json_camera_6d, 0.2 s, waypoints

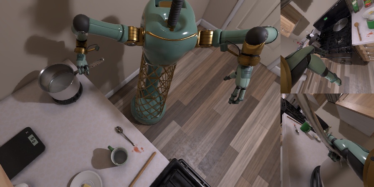R -307 -95 864, -3 82 57, -3 57 -82, 0, tips 52 83 65, 17 26 54, 4 30 55. L 339 -14 606, -5 44 90, 0 -90 44, 81, tips 13 10 103, 18 -89 104, 3 -89 105. Camera 875, 5 -44 -90
{"right": {"position": [-0.307, -0.095, 0.864], "rotation": [0.999, 0.042, -0.007, -0.029, 0.567, -0.823], "gripper": 0.000, "thumb": [0.052, 0.083, 0.065], "index": [0.017, 0.026, 0.054], "middle": [0.004, 0.030, 0.055]}, "left": {"position": [0.339, -0.014, 0.606], "rotation": [-0.999, -0.020, -0.042, 0.000, -0.900, 0.436], "gripper": 0.081, "thumb": [0.013, 0.010, 0.103], "index": [0.018, -0.089, 0.104], "middle": [0.003, -0.089, 0.105]}}

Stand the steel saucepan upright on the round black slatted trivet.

{"right": {"position": [-0.306, -0.094, 0.866], "rotation": [0.998, 0.057, 0.024, -0.012, 0.562, -0.827], "gripper": 0.000, "thumb": [0.054, 0.081, 0.067], "index": [0.019, 0.031, 0.051], "middle": [0.004, 0.033, 0.049]}, "left": {"position": [0.339, -0.014, 0.606], "rotation": [-0.999, -0.020, -0.042, 0.000, -0.900, 0.436], "gripper": 0.081, "thumb": [0.013, 0.010, 0.103], "index": [0.018, -0.089, 0.104], "middle": [0.003, -0.089, 0.105]}}
